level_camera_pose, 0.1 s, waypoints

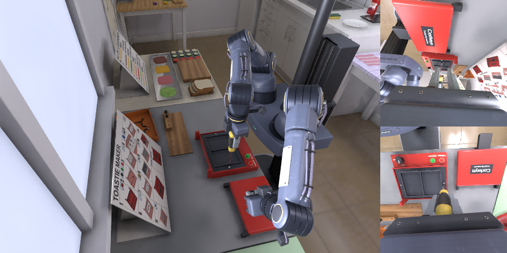R 162 669 622, 2 100 0, 25 0 -97, 29. L 197 684 403, -14 71 69, -98 0 -20, 18. Base. Camera 1691, -1 69 73, 100 1 0
R540667405502600500525500403029 L549671351486571569402500480018 B500500500

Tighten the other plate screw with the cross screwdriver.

R541667405502600500525500403000
